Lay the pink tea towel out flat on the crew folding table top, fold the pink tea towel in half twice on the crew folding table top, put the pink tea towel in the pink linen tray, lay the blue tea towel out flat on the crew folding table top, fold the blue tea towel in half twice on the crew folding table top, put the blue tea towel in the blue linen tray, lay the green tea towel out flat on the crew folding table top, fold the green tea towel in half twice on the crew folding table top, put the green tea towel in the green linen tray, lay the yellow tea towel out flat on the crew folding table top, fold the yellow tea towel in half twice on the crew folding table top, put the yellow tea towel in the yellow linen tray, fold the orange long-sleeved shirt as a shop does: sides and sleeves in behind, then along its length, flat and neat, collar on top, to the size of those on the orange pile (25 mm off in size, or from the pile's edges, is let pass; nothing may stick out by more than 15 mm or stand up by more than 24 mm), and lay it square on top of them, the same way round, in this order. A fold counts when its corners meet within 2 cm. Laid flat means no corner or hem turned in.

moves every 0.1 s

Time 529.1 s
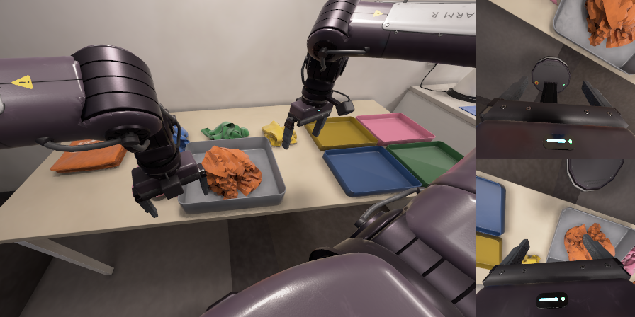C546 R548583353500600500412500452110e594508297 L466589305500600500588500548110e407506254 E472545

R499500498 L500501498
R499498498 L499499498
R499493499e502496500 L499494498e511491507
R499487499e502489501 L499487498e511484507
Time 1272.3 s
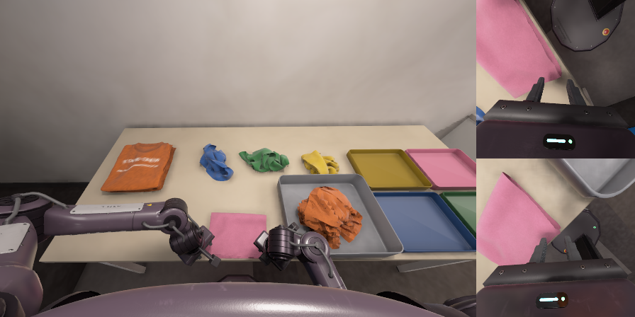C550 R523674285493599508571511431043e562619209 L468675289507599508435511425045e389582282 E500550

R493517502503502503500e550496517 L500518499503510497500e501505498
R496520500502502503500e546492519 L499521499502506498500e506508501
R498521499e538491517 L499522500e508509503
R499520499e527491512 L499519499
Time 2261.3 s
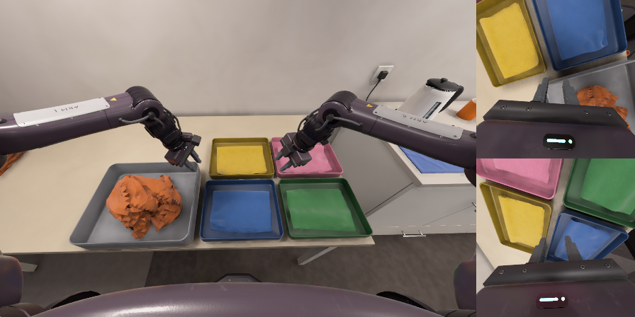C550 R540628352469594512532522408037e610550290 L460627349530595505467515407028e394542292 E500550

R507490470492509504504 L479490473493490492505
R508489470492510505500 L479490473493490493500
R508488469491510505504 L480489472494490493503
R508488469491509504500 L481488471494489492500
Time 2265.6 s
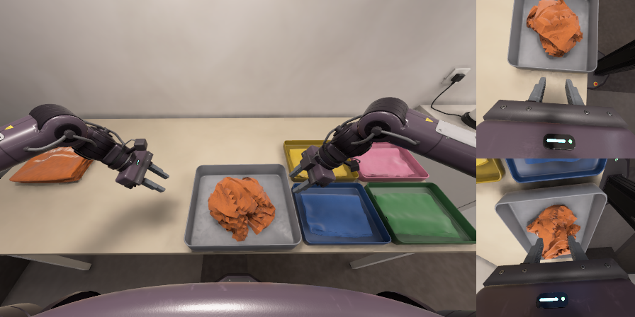C550 R545619327458591500501500400050e622550272 L440619326550586500501500400039e371548259 E500550

hold
hold
hold
hold
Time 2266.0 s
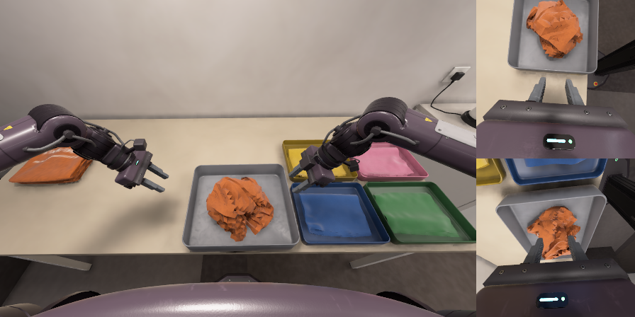C550 R544620327458591500501500400050e620550272 L439618326550587500501500400039e369548259 E500550

hold
hold
hold
hold
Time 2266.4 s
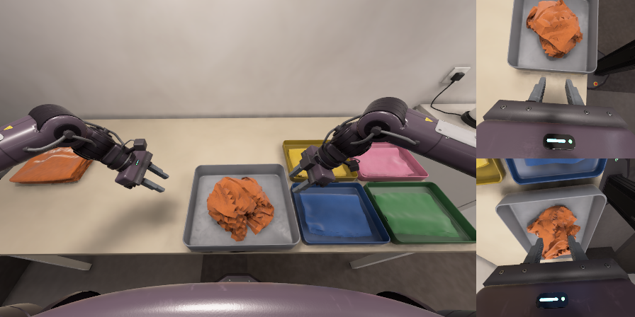C550 R544619327458591500501500400050e620550272 L439618326550587500501500400039e369548259 E500550

R495500499499502499500
R490500498499505498500
R483499498498509497500
R477499498496512495504
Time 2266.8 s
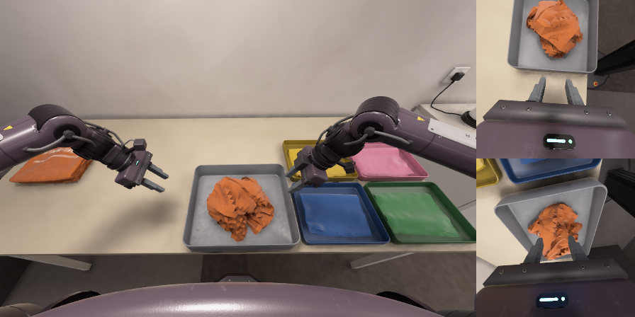C550 R541619327460592501493498400050e619550275 L439618326550587500501500400039e369548259 E500550

R473499498495514494500
R472498497495516494500
R472498497495516494500e484491522
R472499496494516494500e480482523
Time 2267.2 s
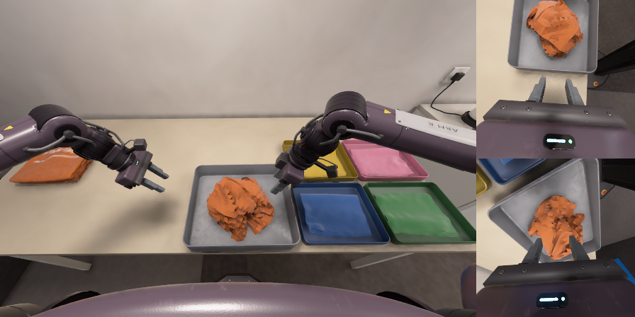C550 R528619326470595502467492406054e611548286 L439619326550587500501500400039e369548259 E500550

R472499497494516494500e478478522
R473499497495516494500e476478520
R473500498496516494500e474482519
R473502498496516494503e473488519
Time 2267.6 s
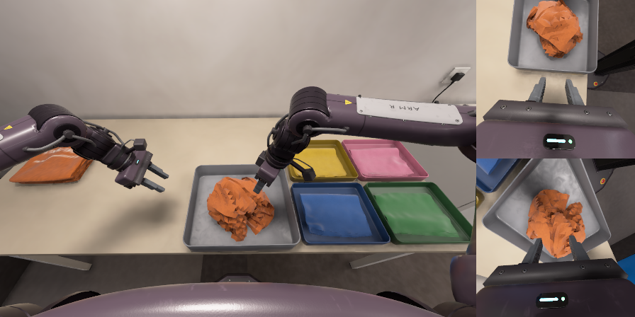C550 R516618325479598501445489418054e598539297 L439618326550587500501500400039e369548259 E500550

R473506499497515494500e471492517
R473509501498514494500e469491515
R474510501498514494500e469494514
R473509501499514494497e468494513
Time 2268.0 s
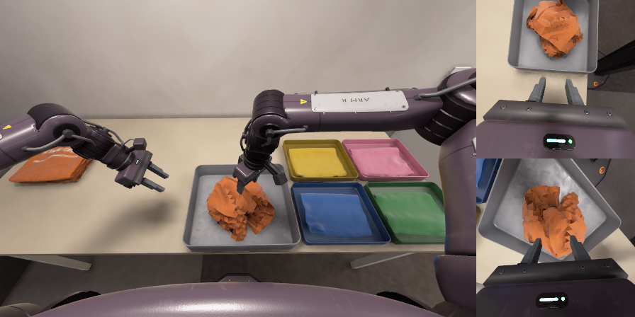C550 R505622326489599501427492432057e582535306 L439618326550587500501500400039e370548259 E500550

R473509500499514494500e466493510
R474509501499513494500e467496508
R476509501499513495500e469497506
R478511500499512495505e471496504
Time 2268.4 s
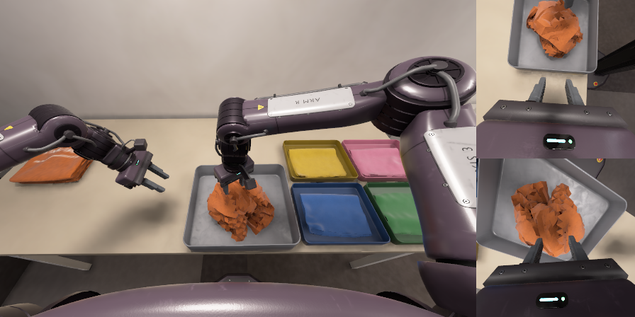C550 R495626326497600500414498449052e564533310 L439619326550587500501500400039e370548259 E500550

R484512500500508497500e480500502
R490513500500505498500
R495513500
R499513500
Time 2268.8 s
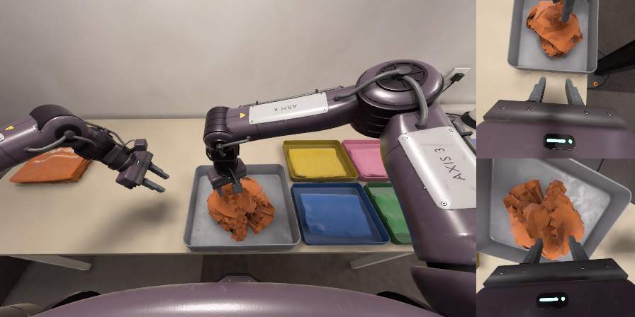C550 R491631327500600500411500454052e556534311 L440619326550587500501500400039e370548259 E500550

R500513500
R499514499
R499514499
R499514499
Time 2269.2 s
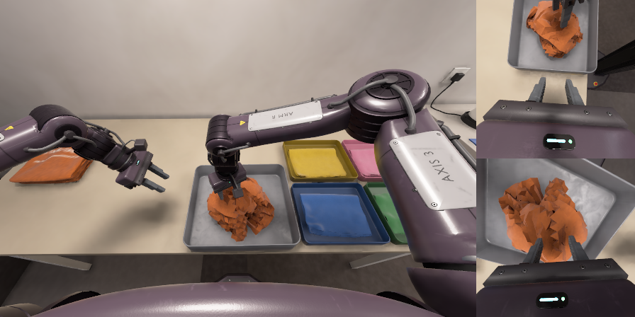C550 R491637327500600500411500454052e555538312 L439619326550587500501500400039e370548259 E500550

R499514500
R499512499
R499509499e507509501
R499506499
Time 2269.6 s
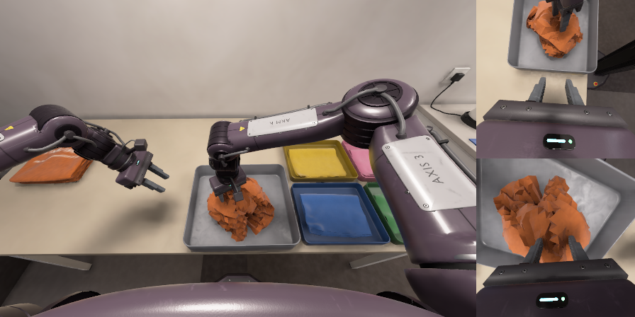C550 R492642327500600500411500454052e555541312 L439619326550587500501500400039e370548259 E500550

hold
hold
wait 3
R498502500
hold
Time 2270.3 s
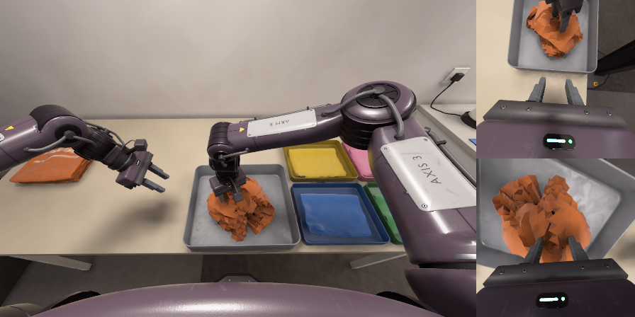C550 R491642327500600500411500454052e555542312 L439619326550587500501500400039e370548259 E500550

hold
hold
R499500499500500500490
hold
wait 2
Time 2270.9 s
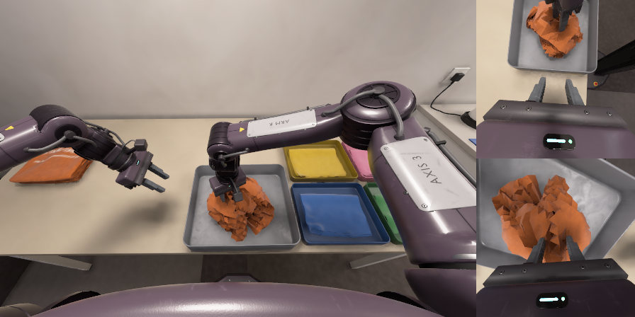C550 R491642327500600500411500454042e555542312 L439619326550587500501500400039e370548259 E500550

R498501499500500500490
hold
R499501499500500500497
hold
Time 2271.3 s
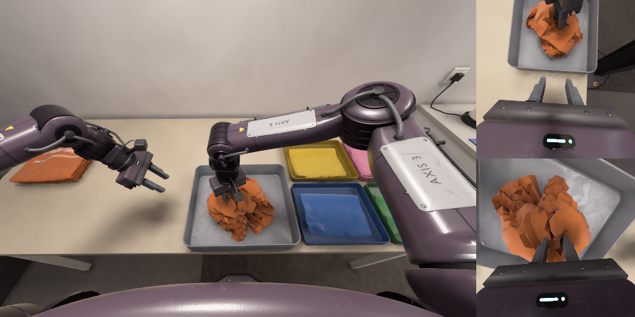C550 R491643327500600500411500454030e555542312 L439619326550587500501500400039e370548259 E500550

hold
R499501500500500500490
hold
hold
hold
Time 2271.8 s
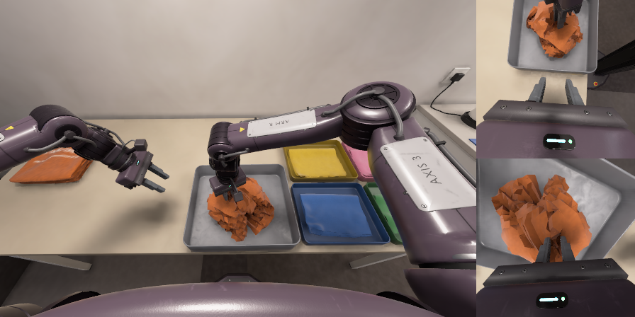C550 R491643327500600500411500454020e555542312 L439619326550587500501500400039e370548259 E500550

R499500499500500499490
hold
hold
hold
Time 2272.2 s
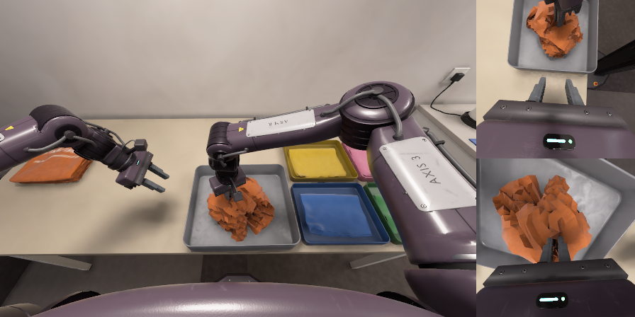C550 R491642327501600500411500454009e554542312 L439619326550587500501500400039e370548259 E500550

R498501499501500500495
R498501499501500500495
R499501499500500500500
hold
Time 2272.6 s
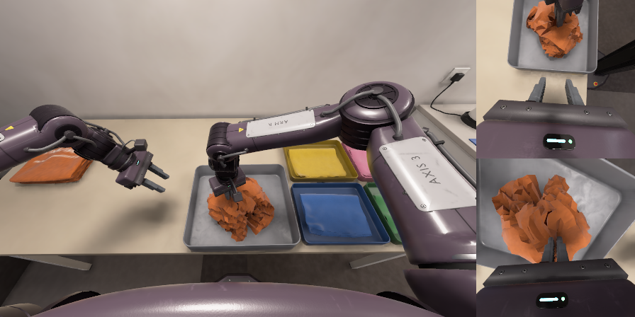C550 R491643327500600500411500454005e554542312 L439619326550587500501500400039e370548259 E500550

hold
R499500499
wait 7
R499498499 Le501505504
R499494500501499501500
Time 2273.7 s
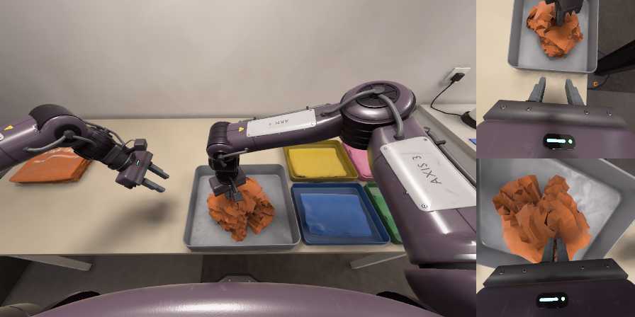C550 R491641327500600500411500454005e555541312 L439618326550587501501500400039e370547259 E500550

R499488500502499502500
R499483501503499502500
R500481500503498502500
R500479500503498502500
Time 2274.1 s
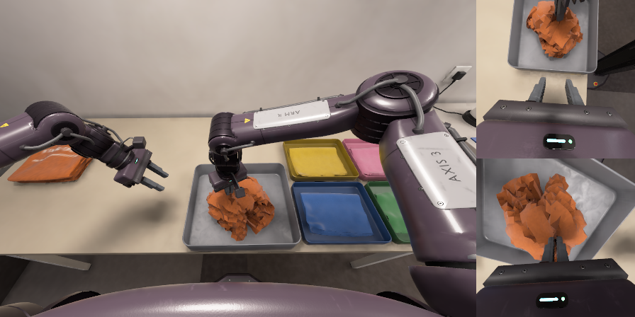C550 R491633327497600504412499452005e559537312 L439617326550587500501500400039e370547259 E500550

R499478500503499503500
R498478500503499503500e516486496
R498478501503498503500
R498478501503498502500
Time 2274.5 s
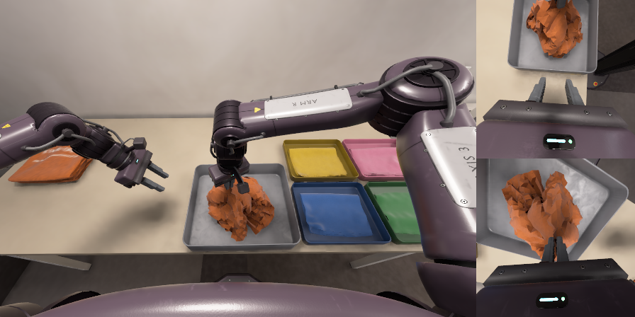C550 R491624328492599508413497450005e563532310 L439617326550587500501500400039e370547259 E500550

R499477500503498503500
R499474500504498504500
R500472501505497504500
R500470501506496505500e524486489
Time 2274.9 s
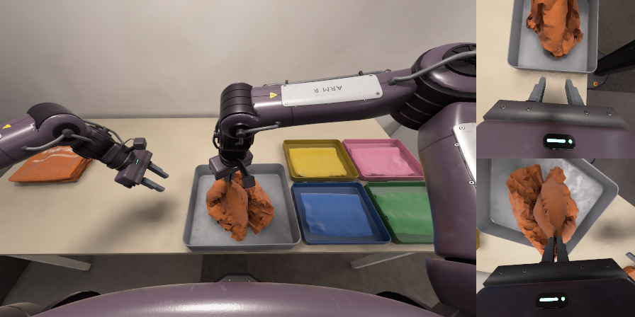C550 R492612328487598514415496447005e569527308 L439617326550587500501500400039e370547259 E500550

R499467500507496506500e526486487
R498466500507496506500e526488487
R498466501507496506500e526490487
R499467501507496506500e526492487
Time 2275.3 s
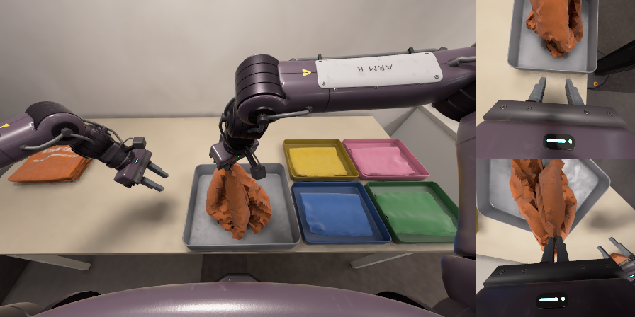C550 R492597329477594523419494442005e577520303 L439617326550586500501500400039e370547259 E500550

R499467501507496506500e526493486
R499467501507496506500e526494485
R499466501507496506500e525496485
R498466501507496506500e525497485
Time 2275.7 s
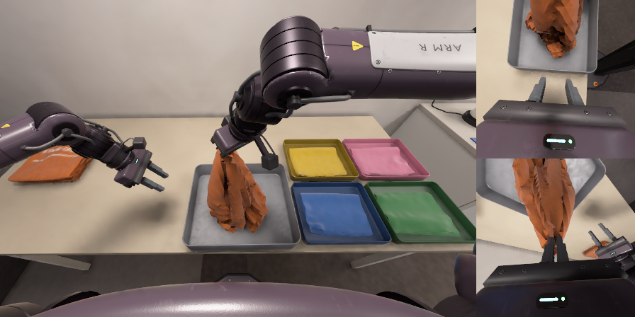C550 R492584330468590530423494437005e585517298 L439617326550587500501500400039e370547259 E500550

R498466501507496506500e524498484
R499466500507496506500e524499484
R499465501507496506500e523499485
R499464502507496506500e521499485
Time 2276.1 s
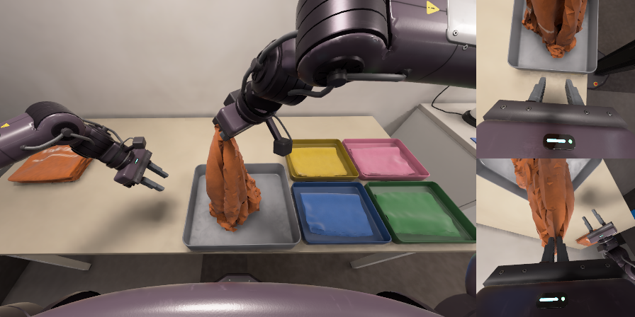C550 R492567331457582538428494431005e592515292 L439617326550586500501500400039e370547259 E500550

R499464501506497505500e519500485
R499464501506497505500e517500485
R499464501506497505500e517500486
R499464500506497505500e516500487
